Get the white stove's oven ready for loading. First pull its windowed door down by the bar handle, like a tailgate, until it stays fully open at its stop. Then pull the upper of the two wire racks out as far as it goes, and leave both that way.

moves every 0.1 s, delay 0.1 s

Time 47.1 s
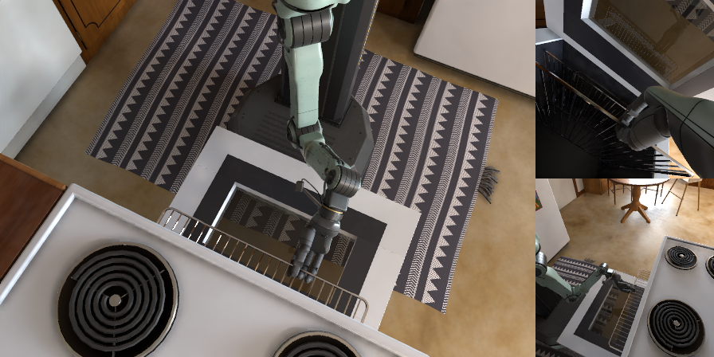C567 R524787302456489411496599490000t520551648i530560649m505554646r484559645e535814420

R504504510
R505504511i497480491
R504504510
R504505509i498478490
R504505507i500479490
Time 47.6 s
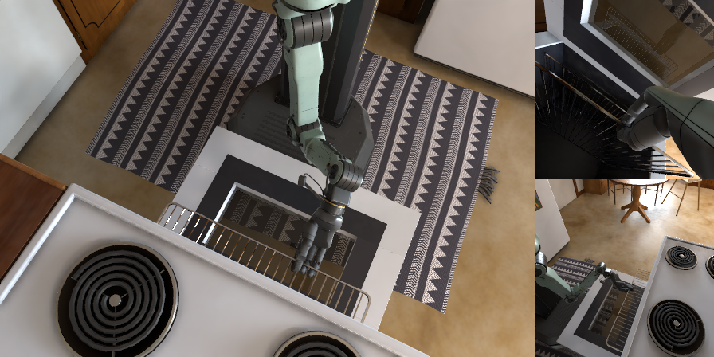C567 R526787306456489411496599490000t520551648i526560649m505554646r484559645e535815423

hold
R501504502
Ri499480490
hold
R501504503
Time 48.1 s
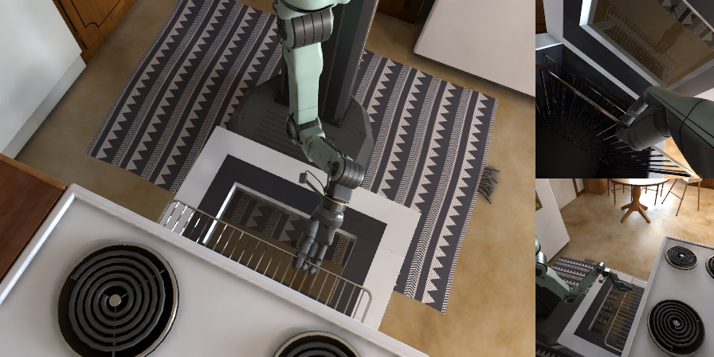C567 R527787308456489411496599490000t520551648i527559649m505554645r484559645e535815425

R502505506
R504505509
R505505510
R504505510t500531486
R504505509
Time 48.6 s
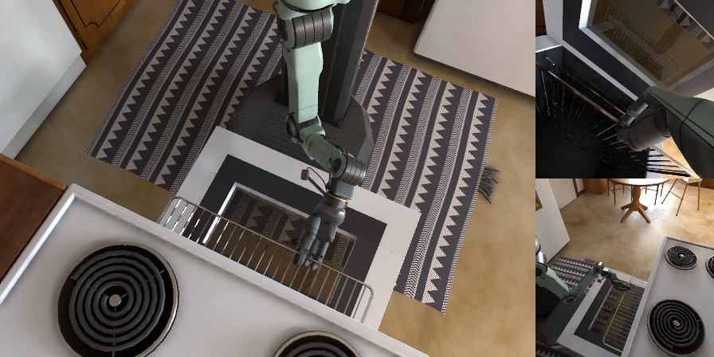C567 R528787311456489411496599490000t519550648i528559649m505554645r484558644e535816427

R504504508
R502504505t501532485
Rr501497499
hold
hold
R502505505
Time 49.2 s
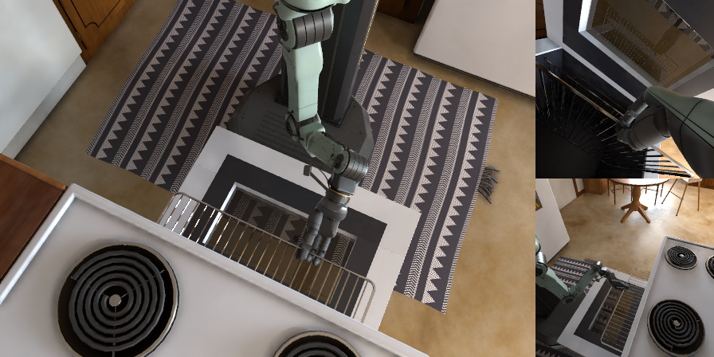C567 R530787313456489411496599490000t519550648i528559649m505554646r484558645e534816428

R503505510i498481491
R504504512
R505504511
R504504510i498480490
R503504509
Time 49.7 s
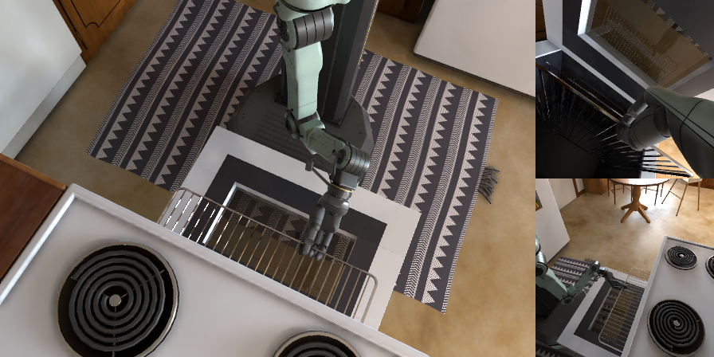C567 R532787317456489411496599490000t519550648i527558649m505554646r484558645e534816431

R502504505
Ri497481491
hold
hold
R502504506
R504504510t501532485
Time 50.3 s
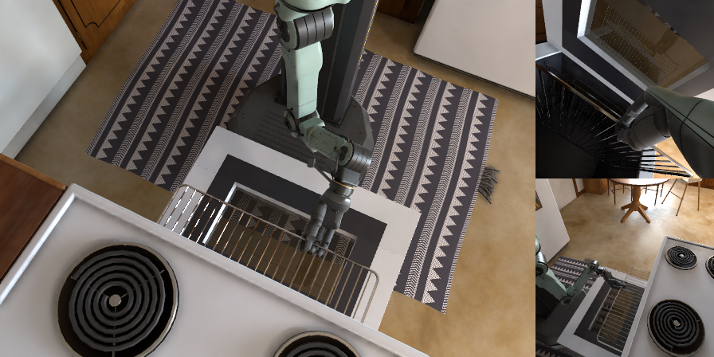C567 R533787319456489411496599490000t519550648i529559650m505554646r484558645e533816432

R504504511t502532485
R503504510
R504504509
R504504508
R502504505
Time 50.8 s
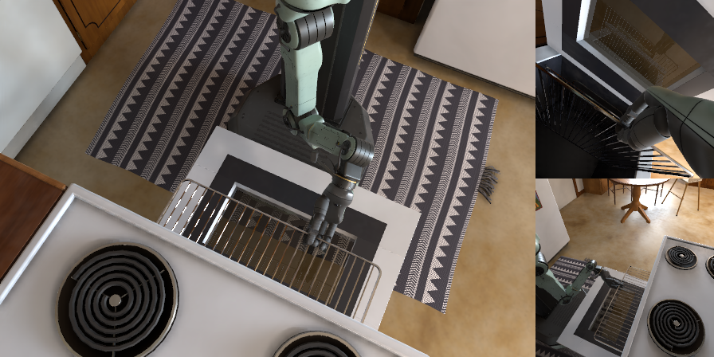C567 R535787323456489411496599490000t519549648i529559650m505554646r484558645e533817435

Rr500498499
Ri496479489
hold
R501504502
R502504506
R504504509t503532485
R505504511
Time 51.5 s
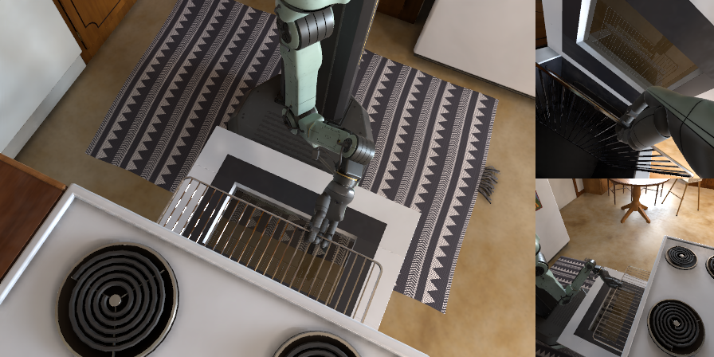C567 R536787325456489411496599490000t519549648i529559649m505554646r484558645e532817436

R506503514t505535483i497481491m501498499r501496498
R506503516
R507504517
R507505516i499477490
R507505515
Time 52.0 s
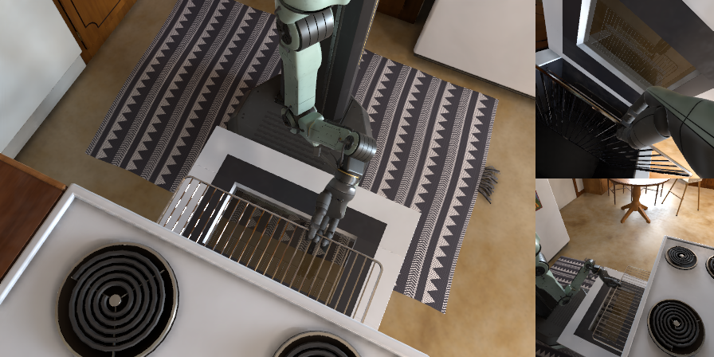C567 R536786327455489411496599489000t522552648i526564651m506559649r483563647e532817437

hold
hold
R504504511
R503505508t501525488i498481492m500494496r501493497
R502505506t500509497i499494498m500498499r500498499
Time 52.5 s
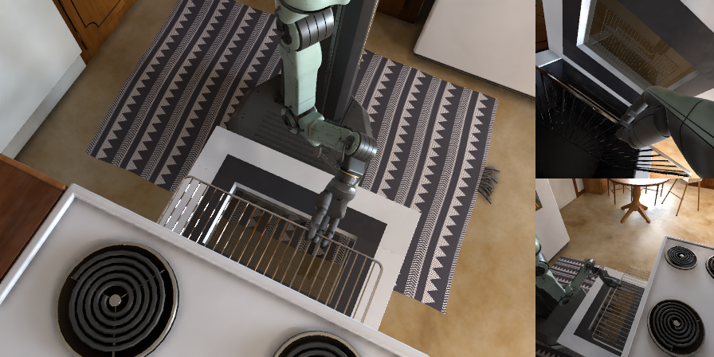C567 R536787327455489412496599490000t522552648i528564651m506559649r483563647e532817437

R502505505t500499500i501501500m500501500r500501500
R502505504i501501500r500502500
Rt500501499i500502500m500501500
Rt500502499i500502500m500501500r501501500
R500502501t500501499i500504500m500503500r501503500
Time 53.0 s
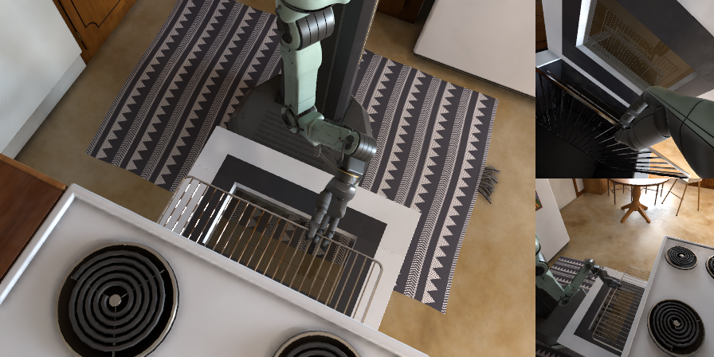C567 R537787327455490411496599491000t523546649i528565651m506561650r483565647e532817437

R500502501t499497499i500507500m500508500r500506500
R501502501t497492499i500508499m500512500r500508498
Rt497490499m499511500r500509499
Rm499505500r500505499
Rt499498500
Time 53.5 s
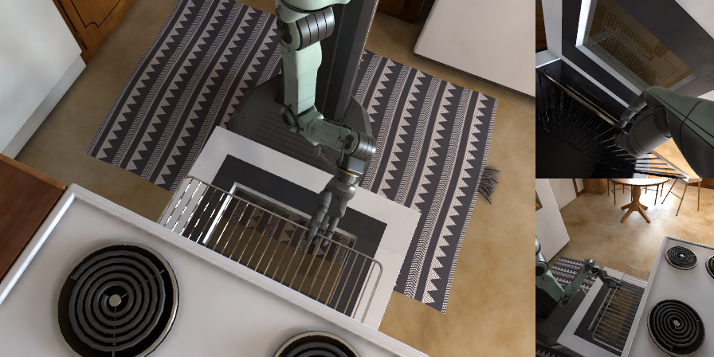C567 R537788328456490411496600491016t520539648i528574650m506574650r483574646e532817438

Rt500499501i500502500m500502500r500502499
hold
R500502501t500499500i500503500m500503500r500502500
R501501502t500497500i500504500m500504500r500504500
Rt500499500i500501500m500501500r500501500
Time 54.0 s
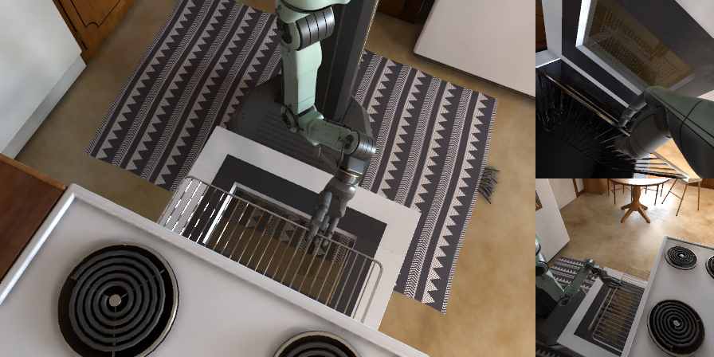C567 R537788328456490411496600491023t520535649i528577650m505577650r483578645e531817438

R502500502t500496500i500503500m500503500r500504500
R502501503t500498500i500501500m500501500r500501500
R503501505t500495500i500505500m500505500r500505500
R503501507t500499500i500501500m500501500r500501500
R504502508t500496500i500504500m500504500r500504500
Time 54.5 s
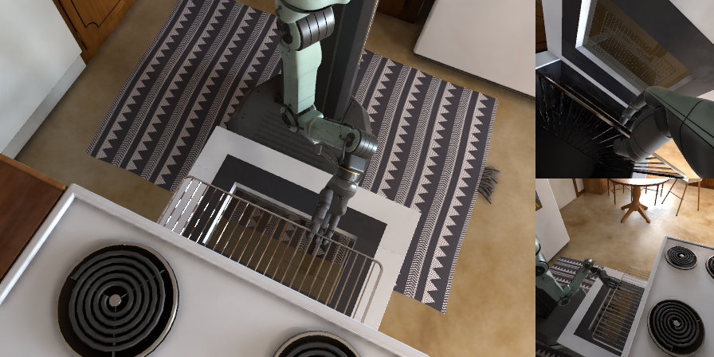C567 R538788330456490411496600491031t519531649i528581650m505582650r483582645e531817438

R504502509t500499500i500501500m500501500r500501500
R505501511t500495500i500505500m500504500r500504500
R506501511t500499500i499501500m500501500r500501500
R508501510t500496500i499504500m500504500r500504500
R510500509t500499500i500501500m500501500r500501500
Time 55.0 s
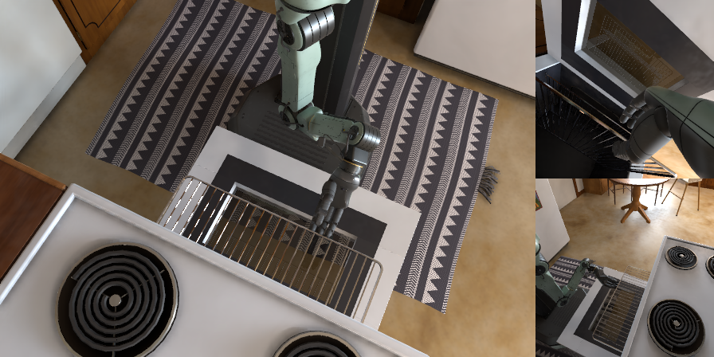C567 R541788335456490411496600491040t519526649i527586650m505586650r483587645e530817441

R511499508t500495500i500504500m500504500r500504500
R511498508t500499500i500501500m500501500r500501500
R512498508t500496500i500504500m500504500r501504500
R512499507t501499500i500501500m500501500r501501500
R511499506t501496500i500504500m500504500r500504500
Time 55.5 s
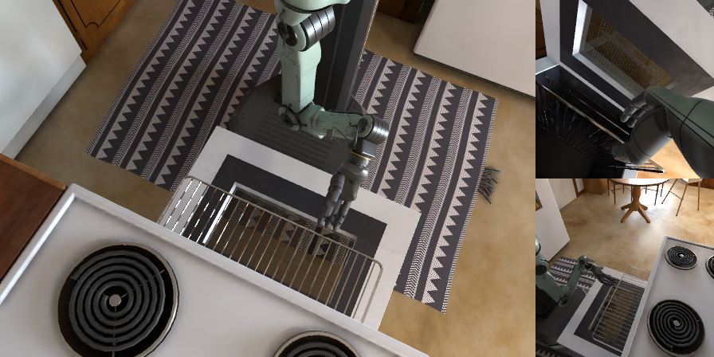C567 R547787340456490411496600491047t519523649i527590650m505590650r484590645e531817440

R511500507t500499500i500501500m500501500r500501500
R512499506t500496500i500504500m500504500r500504500
R511498505t500499500i500501500m500501500r500501500
R511498504t500496500i500504500m500504500r500504500
R511499503t500499500i500501500m500501500r500501500
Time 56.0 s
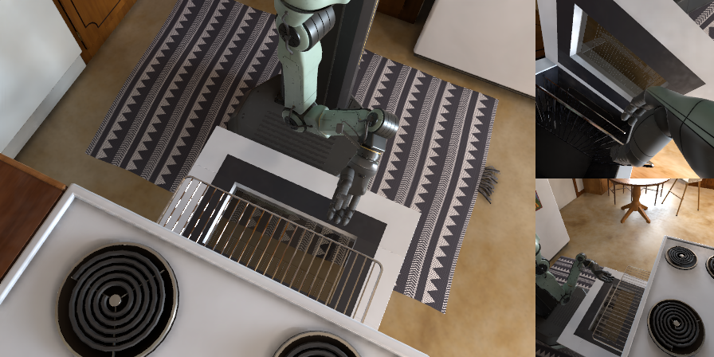C567 R553785343456490411496600491056t519519649i527594650m505594650r484594645e533817438

R509499503t500495500i500504500m500504500r500504500
R507499503t500498500i500501500m500501500r500501500
R505500502t500496500i500504500m500504500r500504500
R504500501t500494500i500506500m500506500r500506500
Rt500491500i500509500m500509500r500509500
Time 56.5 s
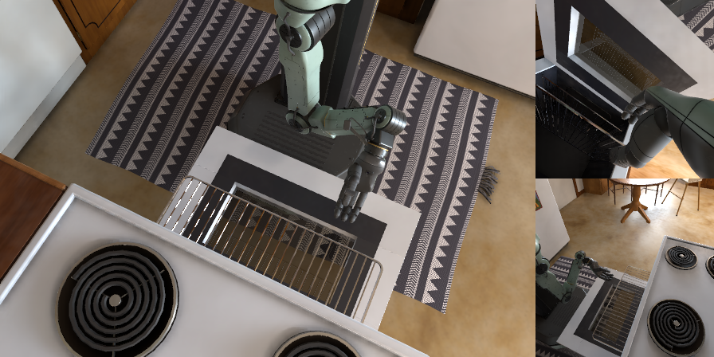C567 R558784345456490411496600491063t519515649i527597650m505598650r484598645e536816437

R501501500t500489500i500510500m500510500r500510500
Rt500489500i500510500m500510500r500510500
hold
hold
hold
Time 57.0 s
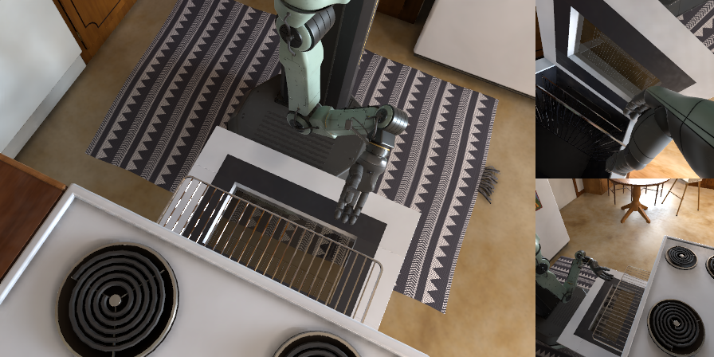C567 R558784345456490411496600491093t519500649i527612650m505612650r484613645e537816436

hold
hold
hold
hold
hold
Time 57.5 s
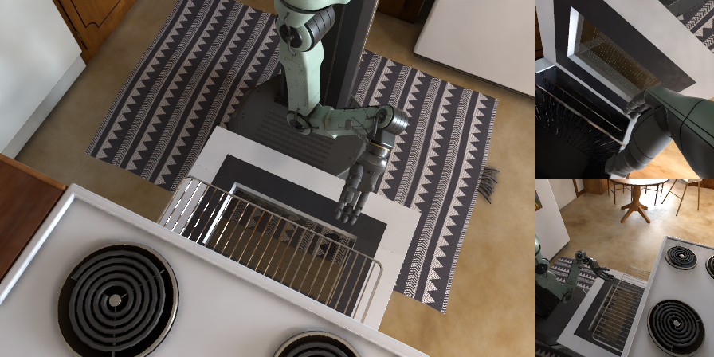C567 R558784345456490411496600491095t519499649i527613650m505613650r484613645e537816436

hold
hold
hold
hold
hold
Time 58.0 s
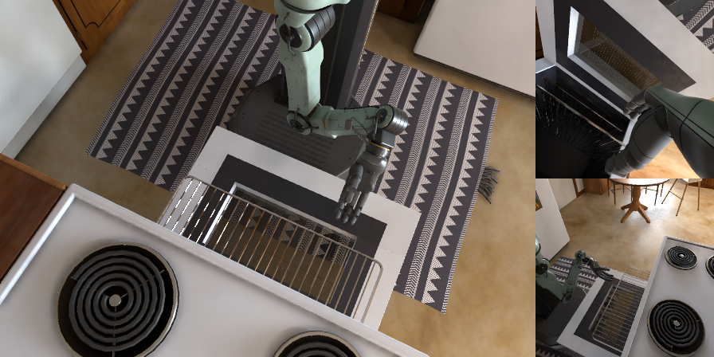C567 R558784345456490411496600491095t519499649i527613650m505613650r484613645e537816436

done
